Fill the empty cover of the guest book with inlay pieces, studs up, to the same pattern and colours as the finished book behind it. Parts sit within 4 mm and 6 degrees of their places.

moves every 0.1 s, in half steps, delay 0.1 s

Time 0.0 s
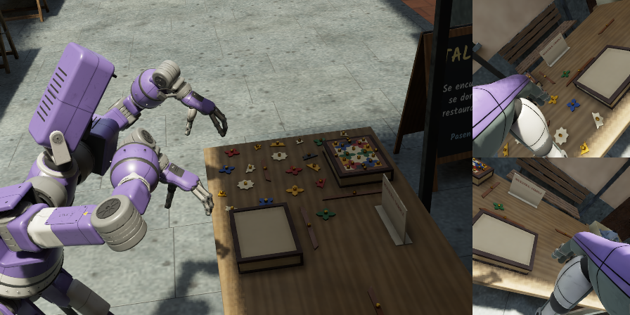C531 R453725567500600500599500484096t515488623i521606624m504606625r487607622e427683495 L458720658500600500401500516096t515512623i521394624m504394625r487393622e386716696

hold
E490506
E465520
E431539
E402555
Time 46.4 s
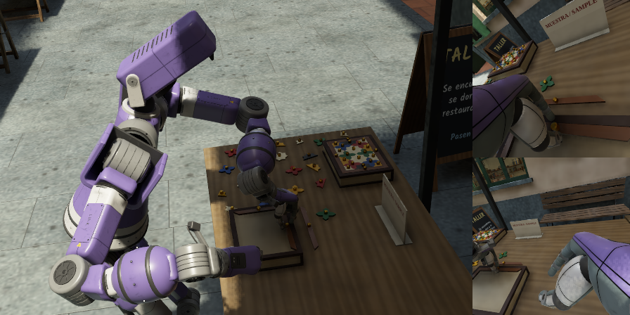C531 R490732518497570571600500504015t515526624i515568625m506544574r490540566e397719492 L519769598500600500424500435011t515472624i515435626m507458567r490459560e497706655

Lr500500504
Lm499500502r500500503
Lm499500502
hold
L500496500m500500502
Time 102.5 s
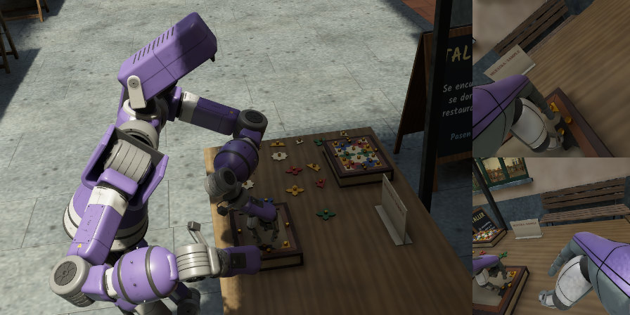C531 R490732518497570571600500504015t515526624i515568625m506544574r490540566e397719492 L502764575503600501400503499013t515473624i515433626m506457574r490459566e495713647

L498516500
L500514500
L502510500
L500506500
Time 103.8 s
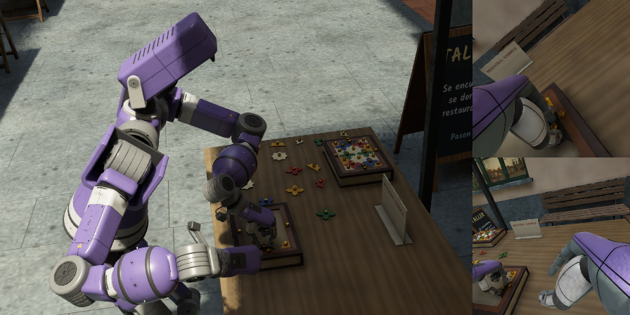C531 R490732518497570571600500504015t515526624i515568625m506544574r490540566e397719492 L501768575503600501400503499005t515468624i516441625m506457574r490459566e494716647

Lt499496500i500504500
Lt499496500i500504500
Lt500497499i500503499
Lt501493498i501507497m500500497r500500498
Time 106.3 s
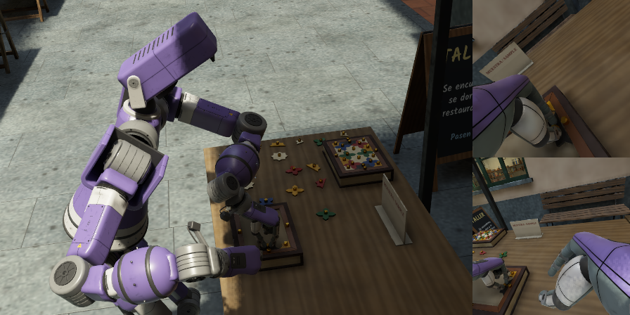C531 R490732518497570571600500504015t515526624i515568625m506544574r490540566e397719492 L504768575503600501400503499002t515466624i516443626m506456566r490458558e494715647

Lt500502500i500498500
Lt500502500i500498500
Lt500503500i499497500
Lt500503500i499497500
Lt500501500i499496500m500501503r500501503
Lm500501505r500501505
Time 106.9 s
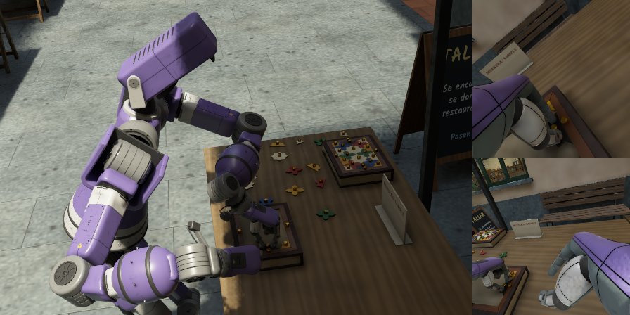C531 R490732518497570571600500504015t515526624i515568625m506544574r490540566e397719492 L504768575503600501400503499007t515470624i516440626m507456567r490458559e494715647

Lr500501505
Lm500501503r500501504
L502498500m500500502
L502496500m500500502
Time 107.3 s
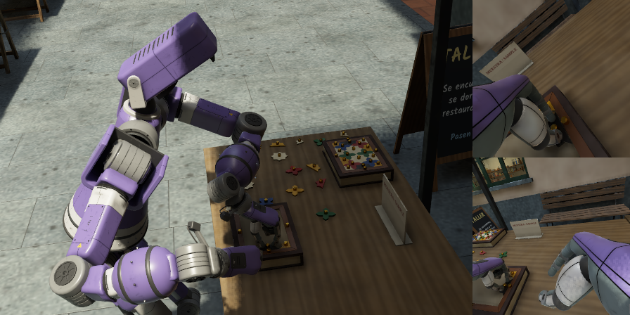C531 R490732518497570571600500504015t515526624i515568625m506544574r490540566e397719492 L504768575503600501400503499007t515469624i515438626m507457572r490459565e494715647

L500492500r500500501e504490498
L500488500m500500502
L500484498
L500482500
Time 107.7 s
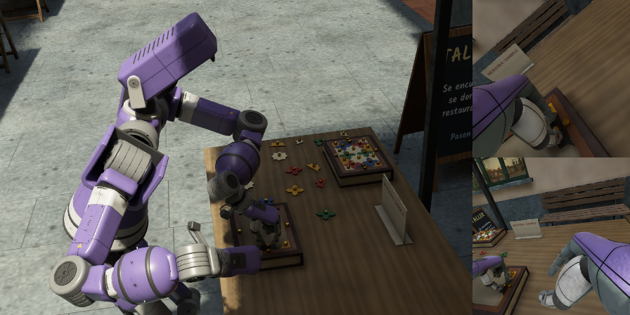C531 R490732518497570571600500504015t515526624i515568625m506544574r490540566e397719492 L504766575503600501400503499007t515469624i515437626m507457574r490460566e495714647

L498482500
L500486500
hold
hold
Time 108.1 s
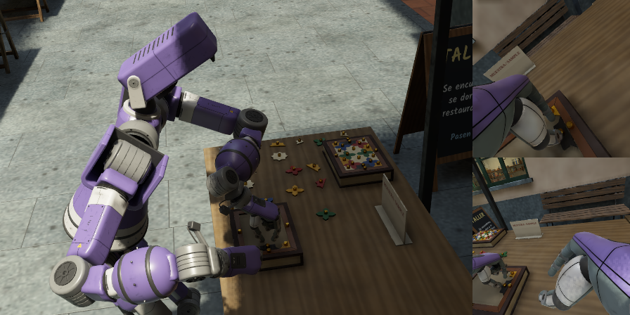C531 R490732518497570571600500504015t515526624i515568625m506544574r490540566e397719492 L504763575503600501400503499007t515469624i515437626m507457575r490460566e495712647

hold
L505496516500498502500t500503500i500496500
L512492535498496504500
L520490557498494504500t500503500e506490559
L527490574498492504500e503486574
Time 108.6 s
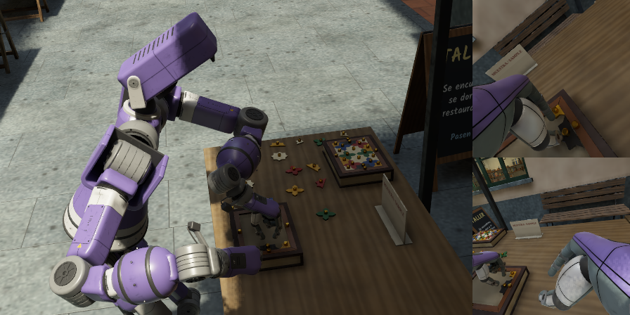C531 R490732518497570571600500504015t515526624i515568625m506544574r490540566e397719492 L505762578502600501400502498010t515471624i515435626m507457575r490460566e496712651

L531494582500492502500e499486582
L530498586500492502500e492486586
L532500590500492502500
L532496586500494500500
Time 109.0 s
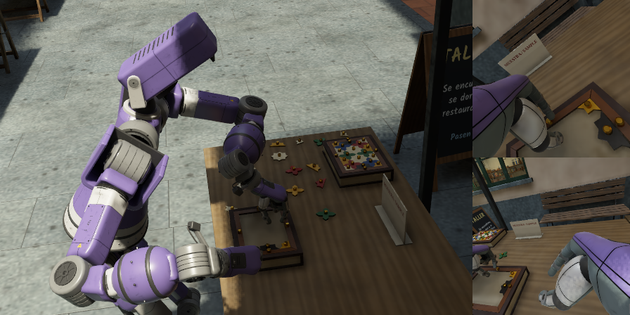C531 R490732518497570571600500504015t515526624i515568625m506544574r490540566e397719492 L511761595500600500400500492012t515473624i515434626m507457575r490460566e495709668

L532498588502494500500
L530498586502492500500e475482578
L532500586500492500500e471478576
L532500588500492500500e467480574
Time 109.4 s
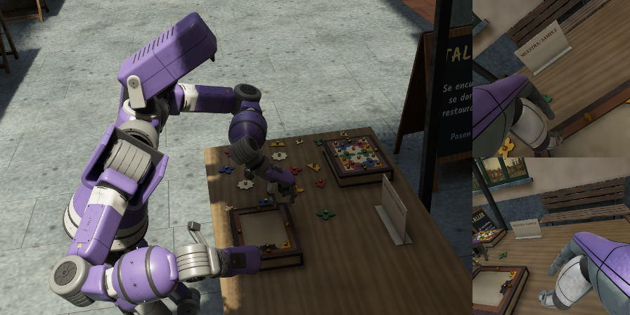C531 R490732518497570571600500504015t515526624i515568625m506544574r490540566e397719492 L518760613500600500401500487012t515473624i515434626m507457575r490460566e491706686

L530500588500492500500e461484570
L532500588500492500500e460484565
L532500588500492500500e458482559
L532502588500492500500e456484555
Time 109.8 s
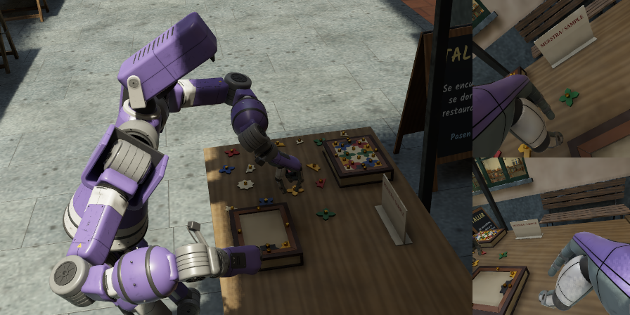C531 R490732518497570571600500504015t515526624i515568625m506544574r490540566e397719492 L524760632500600500402500481012t515473624i515434626m507457575r490460566e483702701

L530500586500492500500e457484549
L530502590500492500500e457486545
L532500588500492498500e459486539
L534500590500492498500e460486535
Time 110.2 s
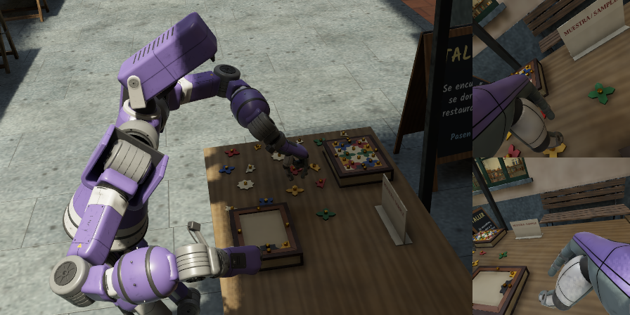C531 R490732518497570571600500504015t515526624i515568625m506544574r490540566e397719492 L531761651499600500403499475012t515473624i515434626m507457575r490460566e474699712

L534502590500492500500e464486530
L532506588500492500500
L530512584500492500500
L532518586500492500500
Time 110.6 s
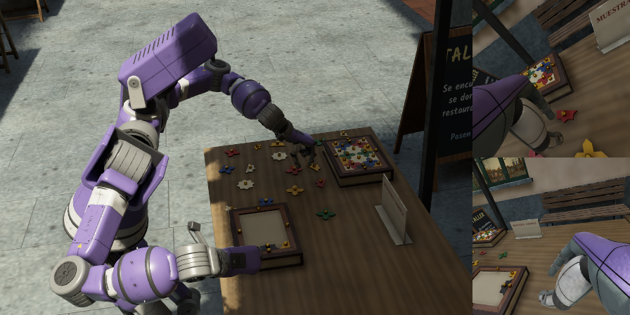C531 R490732518497570571600500504015t515526624i515568625m506544574r490540566e397719492 L538761670500600500405500470012t515473624i515434626m507457575r490460566e466696719

L532522586500492500500
L529524580502492498500
L524528568502494498500
L518530553500496500500
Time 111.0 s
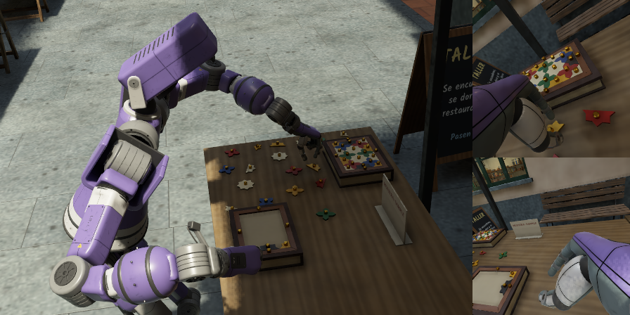C531 R490732518497570571600500504015t515526624i515568625m506544574r490540566e397719492 L545766688499600500407499464012t515473624i515434626m507457575r490460566e462697721

L512528537500496500500e502502498
L509524523
L505514510
hold
